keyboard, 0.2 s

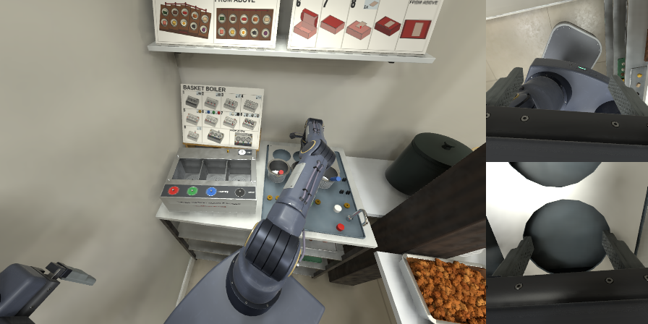R 345 738 698, 0 100 0, 15 0 99, 89. L -312 384 -4, 0 100 0, 40 0 92, 110. Base. Head -47 48. Camera 765, 0 75 67, 100 0 0

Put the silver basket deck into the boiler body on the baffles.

R> d1 r36 w1 z9
